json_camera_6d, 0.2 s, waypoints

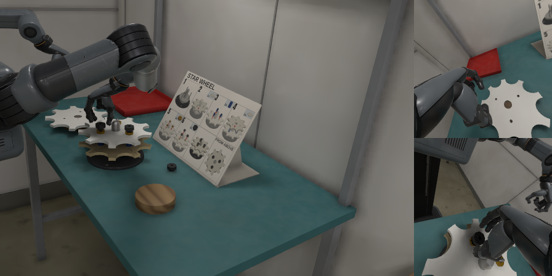R -355 -62 1340, -9 91 40, -94 -21 28, 44, tips 16 16 123, 26 77 124, 6 77 124, -13 40 67. L -556 -242 1570, 3 94 35, -53 31 -79, 21, tips 17 -21 107, 26 -72 109, 6 -44 75, -13 -40 67. Base. Camera 1539, 9 -91 -41
{"right": {"position": [-0.355, -0.062, 1.340], "rotation": [-0.343, 0.348, -0.873, -0.935, -0.211, 0.284], "gripper": 0.044, "thumb": [0.016, 0.016, 0.123], "index": [0.026, 0.077, 0.124], "middle": [0.006, 0.077, 0.124], "ring": [-0.013, 0.040, 0.067]}, "left": {"position": [-0.556, -0.242, 1.570], "rotation": [0.850, 0.158, -0.502, -0.525, 0.313, -0.791], "gripper": 0.021, "thumb": [0.017, -0.021, 0.107], "index": [0.026, -0.072, 0.109], "middle": [0.006, -0.044, 0.075], "ring": [-0.013, -0.040, 0.067]}, "base": [0.000, 0.000, 0.000]}

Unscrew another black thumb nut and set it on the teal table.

{"right": {"position": [-0.358, -0.058, 1.343], "rotation": [-0.612, 0.264, -0.745, -0.785, -0.314, 0.534], "gripper": 0.044, "thumb": [0.016, 0.016, 0.123], "index": [0.026, 0.077, 0.124], "middle": [0.006, 0.077, 0.124], "ring": [-0.013, 0.040, 0.066]}, "left": {"position": [-0.557, -0.242, 1.571], "rotation": [0.851, 0.158, -0.502, -0.525, 0.314, -0.791], "gripper": 0.021, "thumb": [0.017, -0.021, 0.107], "index": [0.026, -0.072, 0.109], "middle": [0.006, -0.044, 0.074], "ring": [-0.013, -0.040, 0.067]}, "base": [0.000, 0.000, 0.000]}
